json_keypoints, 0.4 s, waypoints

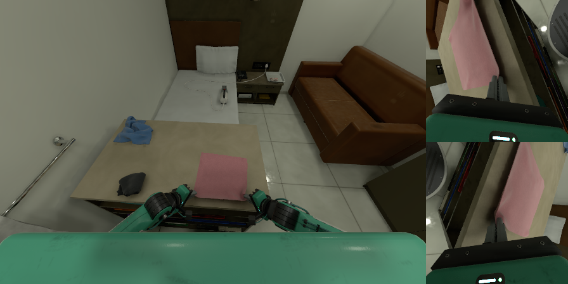R 359 -161 824, 54 39 -74, 60 44 67, 2. L 376 93 824, 47 -47 -74, -54 51 -67, 2. Base. Head 0 50. Camera 129 0 1505, 64 0 -77, 0 -100 0
{"right": {"points": [294.1, -208.1, 912.7, 352.6, -165.8, 816.2, 365.8, -156.2, 831.0]}, "left": {"points": [319.3, 149.2, 913.5, 370.4, 98.3, 816.9, 382.2, 87.1, 831.6]}, "base": [0.0, 0.0, 0.000], "head": [0.000, 0.872]}

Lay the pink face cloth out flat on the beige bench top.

{"right": {"points": [289.5, -210.0, 910.4, 347.7, -168.0, 813.5, 361.4, -158.0, 828.8]}, "left": {"points": [314.6, 150.6, 911.1, 366.3, 99.9, 814.9, 377.3, 89.5, 828.5]}}
